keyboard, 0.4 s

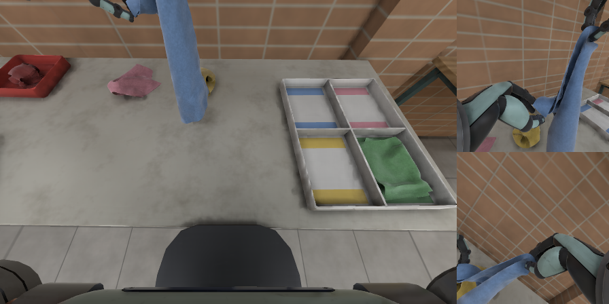R -83 -1 353, -6 94 35, 8 -34 94, 0, tips 12 38 102, 18 48 105, 4 46 104. L -181 132 359, 75 66 0, -8 9 -99, 14, tips 13 -26 104, 18 -53 105, 3 -53 105. Base. Head 0 49. Camera 447, 0 89 46, 100 0 0

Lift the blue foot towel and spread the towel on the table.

L> z15 thumb 0 6 0 index 0 -7 0 middle 0 -6 0
